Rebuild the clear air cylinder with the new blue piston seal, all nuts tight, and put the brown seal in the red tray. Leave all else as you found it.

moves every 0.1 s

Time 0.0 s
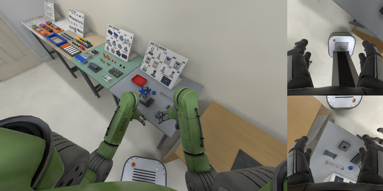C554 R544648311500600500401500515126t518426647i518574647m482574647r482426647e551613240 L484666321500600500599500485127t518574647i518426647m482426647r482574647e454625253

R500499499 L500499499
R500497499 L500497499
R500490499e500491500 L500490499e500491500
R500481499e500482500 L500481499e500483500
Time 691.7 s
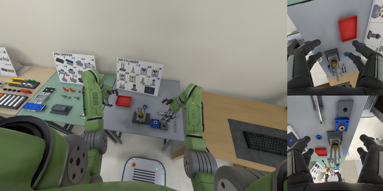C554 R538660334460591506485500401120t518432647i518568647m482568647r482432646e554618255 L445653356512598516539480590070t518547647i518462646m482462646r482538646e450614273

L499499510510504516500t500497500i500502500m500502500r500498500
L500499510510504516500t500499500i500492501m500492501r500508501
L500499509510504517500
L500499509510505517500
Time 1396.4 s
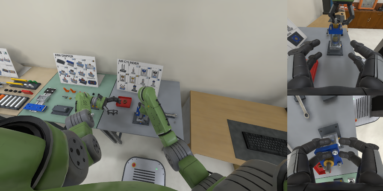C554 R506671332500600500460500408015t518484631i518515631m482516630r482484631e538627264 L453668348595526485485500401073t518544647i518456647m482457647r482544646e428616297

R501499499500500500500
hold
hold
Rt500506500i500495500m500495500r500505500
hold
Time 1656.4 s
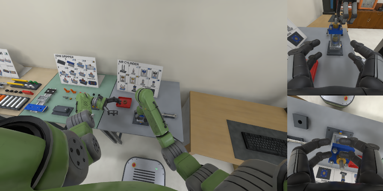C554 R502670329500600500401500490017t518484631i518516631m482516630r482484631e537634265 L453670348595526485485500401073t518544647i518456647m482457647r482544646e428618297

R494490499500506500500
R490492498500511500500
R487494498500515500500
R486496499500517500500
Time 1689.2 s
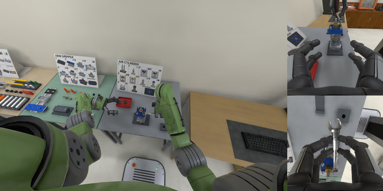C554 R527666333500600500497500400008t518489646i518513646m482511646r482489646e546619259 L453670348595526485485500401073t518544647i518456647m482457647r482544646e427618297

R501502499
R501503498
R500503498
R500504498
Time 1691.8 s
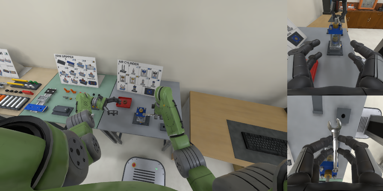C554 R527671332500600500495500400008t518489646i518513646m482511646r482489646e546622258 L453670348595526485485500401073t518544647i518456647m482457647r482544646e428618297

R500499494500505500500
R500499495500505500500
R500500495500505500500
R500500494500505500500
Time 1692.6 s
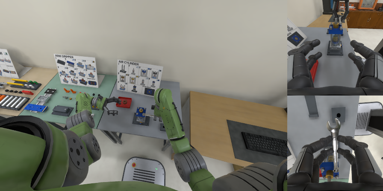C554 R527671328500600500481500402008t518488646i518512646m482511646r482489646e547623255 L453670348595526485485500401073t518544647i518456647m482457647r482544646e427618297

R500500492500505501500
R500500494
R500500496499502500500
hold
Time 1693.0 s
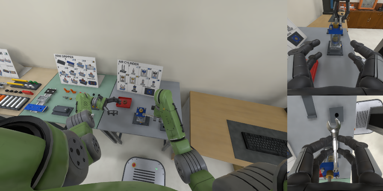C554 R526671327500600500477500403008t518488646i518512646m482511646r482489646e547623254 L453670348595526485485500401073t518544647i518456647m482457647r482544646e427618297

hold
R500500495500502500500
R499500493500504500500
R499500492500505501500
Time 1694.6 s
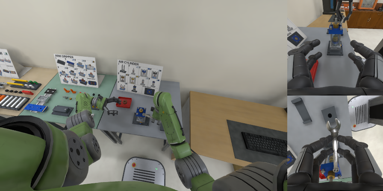C554 R525671323500600500461500408008t519488646i518512646m482511646r482489646e547624250 L453670348595526485485500401073t518544647i518456647m482457647r482544646e427618297

R499500495500502500500
R499500493500504500500
R498500492500506501500
R498500492499506501500
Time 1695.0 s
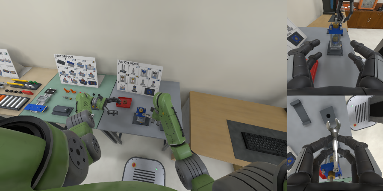C554 R524671322500600501456501410008t519488646i518512646m482511646r482489646e547625249 L453670348595526485485500401073t518544647i518456647m482457647r482544646e427618297

R498500492499505500500
R498500492500505500500i499455464
R498500492500506501500
R498500492500506501500
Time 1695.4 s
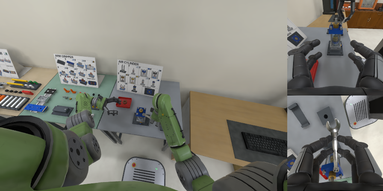C555 R524671321500600501450501413008t519488646i518512645m482511646r482489646e547625248 L453670348595526485485500401073t518544647i518456647m482457647r482544646e427618296

R497500492499505500500
R497500492499505500500
R497500493499506501500
R497500492500506501500
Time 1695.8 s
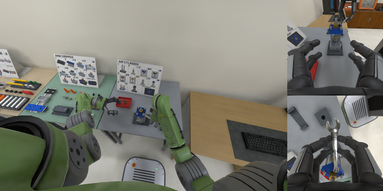C554 R522671319500600500444500417008t519488646i518511645m482511646r482489646e547626247 L453670348595526485485499401073t518544647i518456647m482457647r482544646e427618297

R497500492500505500500
R497500492500505500500
hold
R499500495499502501500
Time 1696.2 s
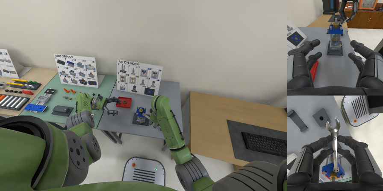C554 R522671318501600501440501420008t519488646i518512645m482511646r482489646e548626246 L453670348595526485485500401073t518544647i518456647m482457647r482544646e427618297

hold
Ri499455465
R499500495
R498500494500503500500
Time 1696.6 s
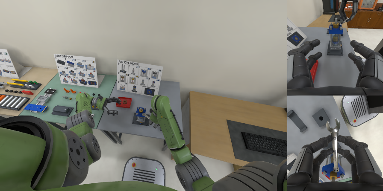C554 R522671318500600501439501421008t519488646i518512645m482511646r482489646e548626246 L453670348595526485485500401073t518544647i518456647m482457647r482544646e427618297

R497500493500504500500
R496500492499505501500
R496500492499506501500
R496500493500506501500
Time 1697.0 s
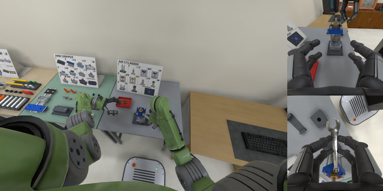C555 R520671316500600501434501425008t519488646i518511645m482511646r482489646e547626246 L453670348595526485485499401073t518544647i518456647m482457647r482544646e427618297

R496500493500505500500
R496500492499505500500
R496501492499505501500
R496501492499506501500
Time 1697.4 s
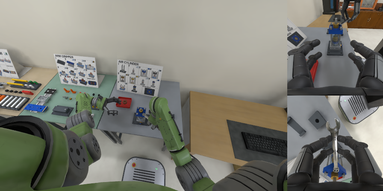C555 R520671315500600501429501429008t519488646i518511645m482511646r482489646e548627245 L453670348595526485485499401073t518544647i518456647m482457647r482544646e427618297

R495500492500506501500
R495500492500506500500
R495500493499505501500
R495500493499505501500
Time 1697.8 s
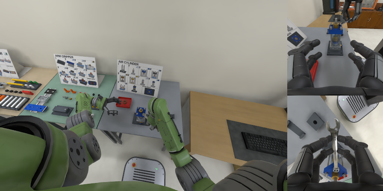C554 R518671314500600501425501434008t519488646i518511645m482511646r482489646e547628245 L453670348595526485485500401073t518544647i518456647m482457647r482544646e427618297

R495500493499505501500
R496500493500504500500
Rt500535477i499456466r499545465
hold
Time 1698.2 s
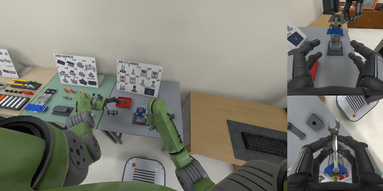C555 R517671313501600501422501437008t519488646i518511645m482511646r482489646e547628244 L453670348595526485485500401073t518544647i518456647m482457647r482544646e427618297

hold
R497500494499503501500
R495500493499505501500
R495500493499505501500
R494500493500505501500
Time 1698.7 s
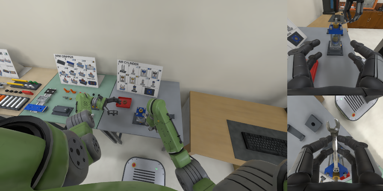C555 R517671313500600501419501441008t518487646i518511645m482511646r482489646e547628244 L453670348595526485485500401073t518544647i518456647m482457647r482544646e427618297

R494500493500505501500
R494500493499506500500
R494500493499506500500
R494500493499506501500
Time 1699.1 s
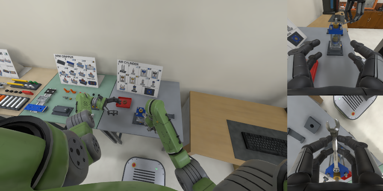C554 R515671312501600501415501447008t518487646i518511645m482511646r482489646e547628244 L453670348595526485485499401073t518544647i518456647m482457647r482544646e427618297

R493500493500506501500
R493500493500505501500i499457467m499455463r499545465
R493500493499505501500
R493500493499506501500
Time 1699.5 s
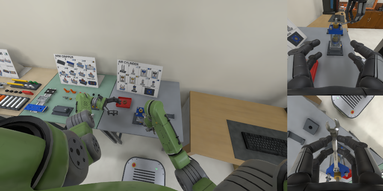C554 R514671311500600501412501452008t518487646i518511645m482511646r482489646e547629244 L453670348595526485485500401073t518544647i518456647m482457647r482544646e427618297

R492500493499506501500
R493500494499505501500
R494500494
R495500495500502501500
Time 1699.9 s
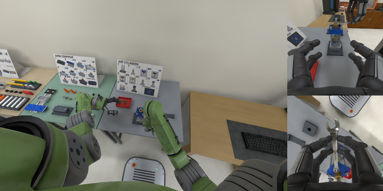C554 R512671310500600500409501458008t518487646i518511645m482511645r482489646e546629244 L453670348595526485485500401073t518544647i518456647m482457647r482544646e427618297

Re500495500
hold
hold
R495500495499502501500
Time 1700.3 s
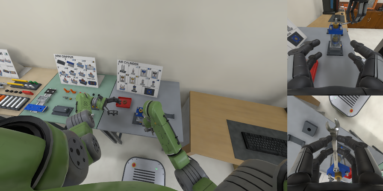C554 R512671310500600501409501458008t518487646i518511645m482511645r482488646e547629244 L453670348595526485485500401073t518544647i518456647m482457647r482544646e427618297

R494500494499504501500
R493500494500505500500i499457468m499455464r499545465
R493500494500505500500
R492500494499505501500
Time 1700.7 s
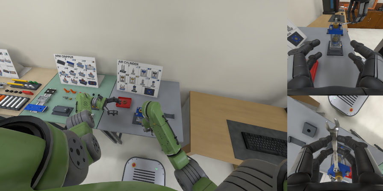C554 R511671310501600501407502463008t518487646i518510645m482511645r482488646e546629244 L453670348595526485485500401073t518544647i518456647m482457647r482544646e427618297

R492500494499505501500
R492500494499505501500
R492500494500505501500
R492500494500505501500t501537476i499458469m499455464r499546465
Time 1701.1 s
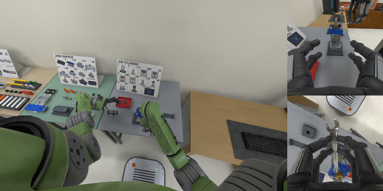C554 R509671309501600501405501469008t518486646i518510645m482511645r482488646e546629244 L453670348595526485485499401073t518544647i518456647m482457647r482544646e427618297

R492500495499505501500
hold
hold
R496500495500501501500
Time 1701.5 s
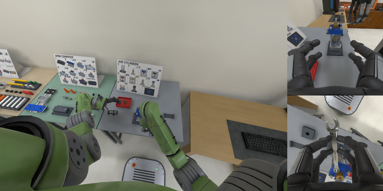C554 R508671309501600501404501473008t519486646i518510645m482511645r482488646e545629245 L453670348595526485485500401073t518544647i518456647m482457647r482544646e427618297

hold
hold
R494500495499503501500
R492500495499504501500
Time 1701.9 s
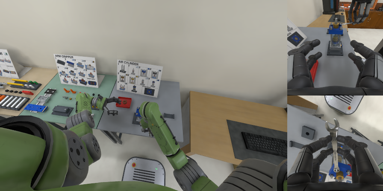C554 R508671309501600501404501474008t519486646i518510645m482511645r482488646e546630244 L453670348595526485485500401073t518544647i518456647m482457647r482544646e427618297

R492500495499505501500
R492500495500505501500
R491500495500505501500
R491500495499505501500
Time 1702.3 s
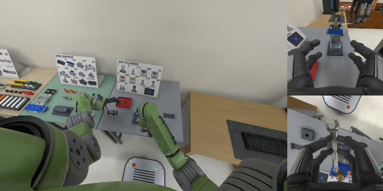C554 R507671309501600501402501479008t519486646i518510645m482511645r482488646e545630245 L453670348595526485485500401073t518544647i518456647m482457647r482544646e427618297

R491500495499506501500
R491500495500506501500
R491500495500505501500t500537476i500456466m500455465r500546464
R490499495499505501500
